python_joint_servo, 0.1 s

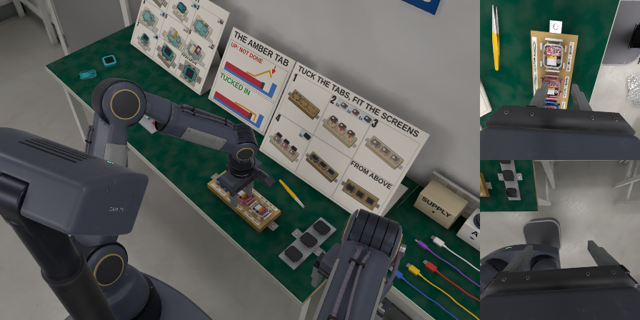R joints -22 -11 -8 107 -21 90 16, 301 -254 284, 0 0 -100, 0 -100 0, 110. L joints 3 38 18 99 -39 56 -57, 477 150 51, 0 0 -100, -100 7 0, 46. Torso joints 456. Camera -81 -337 1085, 48 43 -76, 66 -75 0
right.servo_j([-0.381, -0.194, -0.133, 1.862, -0.365, 1.564, 0.271])
right.gripper.move(0.110)
left.servo_j([0.053, 0.670, 0.312, 1.722, -0.673, 0.969, -0.999])
left.gripper.move(0.046)
torso.move(0.456)

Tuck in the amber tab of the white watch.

left.servo_j([-0.021, 0.698, 0.317, 1.707, -0.669, 0.984, -0.927])
